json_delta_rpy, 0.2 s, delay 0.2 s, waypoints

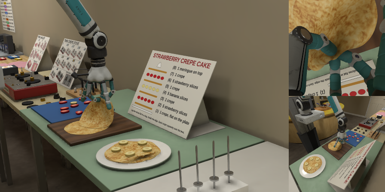R 587 -11 97, 0 0 -100, 100 0 0, 3, tips 0 -14 131, 92 -30 144, 7 2 133, -6 3 133, -97 -32 142. Base. Camera -313 -1355 544, 62 74 -26, 75 -65 -6

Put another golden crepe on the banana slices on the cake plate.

{"arm": {"position": {"x": -27.2, "y": -22.8, "z": 49.8}, "rotation": {"roll": 0.0, "pitch": -0.1, "yaw": -27.0}, "grip": 0.00, "thumb": {"thumb_x": 0.0, "thumb_y": 1.0, "thumb_z": -0.9}, "index": {"index_x": -0.4, "index_y": 0.0, "index_z": 0.2}, "middle": {"middle_x": -6.9, "middle_y": -1.9, "middle_z": -3.4}, "ring": {"ring_x": 6.0, "ring_y": -2.0, "ring_z": -3.0}, "little": {"little_x": -2.3, "little_y": -0.8, "little_z": -1.1}}, "base": {"forward": -0.4, "left": -0.2, "turn_left": 0.0}}
